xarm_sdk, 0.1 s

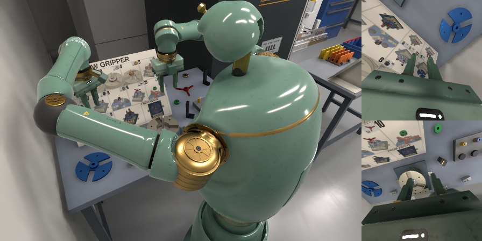R 399 -89 187, 0 0 -100, -48 -88 0, 46. L 580 144 169, 0 0 -100, 0 100 0, 29. Base. Camera -62 512 685, 42 -62 -67, -83 -56 0
right.set_servo_cartesian([399.1, -89.5, 186.9, 179.9, 0.1, -28.7])
right.set_gripper_position(353)
left.set_servo_cartesian([579.6, 143.5, 168.7, 179.8, -0.2, -180.0])
left.set_gripper_position(225)
base.move(0.0, 0.0, 0.0)

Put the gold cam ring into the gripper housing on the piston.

right.set_servo_cartesian([420.3, -139.8, 179.9, 179.6, -0.1, -28.7])
left.set_servo_cartesian([579.2, 143.5, 169.0, 179.9, -0.2, -180.0])
left.set_gripper_position(229)
base.move(0.0, -0.1, 0.0)
